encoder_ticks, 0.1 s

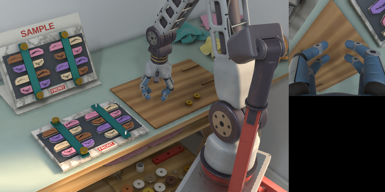R joints 28 16 135 -5 26 -45, 632 -189 80, 3 -6 -100, 92 38 0, 36, tips 18 -26 146, 18 26 147, -18 26 147, -18 -26 146. Torso joints 383. Base. Camera 94 1056 1051, 34 -73 -59, -89 -46 5
2362,2232,3579,1991,2348,1531,36,18,-26,146,18,26,147,-18,26,147,-18,-26,146,383,0,0,2048

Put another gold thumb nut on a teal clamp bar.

2462,2222,3599,2030,2323,1174,35,18,-26,146,18,26,147,-18,26,147,-18,-26,146,383,0,0,2048
